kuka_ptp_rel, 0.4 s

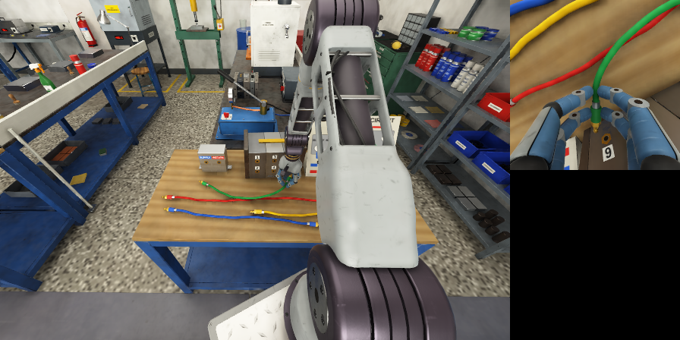R joints 26 53 107 1 19 -63, 648 -229 882, 0 0 -100, 81 59 1, 5, tips 18 -9 148, 18 11 147, -18 15 146, -18 -12 146. Torso joints 572. Base. Head -25 45. Camera 175 156 1547, 64 -30 -71, -42 -91 0

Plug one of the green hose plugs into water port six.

PTP_REL {A1 1.66, A2 0.21, A3 0.43, A4 -1.04, A5 -0.62, A6 -26.12}
GRIP(0.0)
